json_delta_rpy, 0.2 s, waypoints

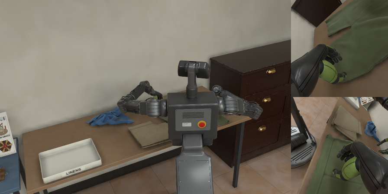R 370 -126 89, 0 0 -100, -27 96 0, 35, tips 14 22 124, 21 72 125, 4 72 125, -12 73 122, -28 74 110. L 566 212 95, 0 0 -100, -53 85 0, 38, tips 15 -20 124, 21 -73 125, 4 -74 125, -12 -74 122, -28 -75 109. Base. Camera -1391 150 1166, 89 7 -45, 5 -100 -6

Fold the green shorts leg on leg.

{"right": {"position": {"x": -18.0, "y": 30.2, "z": -3.0}, "rotation": {"roll": 0.0, "pitch": 0.1, "yaw": 2.5}, "thumb": {"thumb_x": 0.1, "thumb_y": -0.2, "thumb_z": 0.0}, "index": {"index_x": 0.2, "index_y": -0.8, "index_z": 0.3}, "middle": {"middle_x": 0.0, "middle_y": 0.1, "middle_z": 0.0}, "ring": {"ring_x": 0.1, "ring_y": -0.1, "ring_z": -0.2}, "little": {"little_x": 0.1, "little_y": 0.2, "little_z": 0.0}}, "left": {"position": {"x": 22.3, "y": 12.7, "z": -7.3}, "rotation": {"roll": 0.2, "pitch": -0.2, "yaw": 0.1}, "thumb": {"thumb_x": 0.1, "thumb_y": 0.2, "thumb_z": 0.0}, "middle": {"middle_x": 0.0, "middle_y": -0.1, "middle_z": 0.0}, "little": {"little_x": 0.0, "little_y": -0.2, "little_z": 0.0}}, "base": {"forward": 0.1, "left": 0.1, "turn_left": 0.0}}
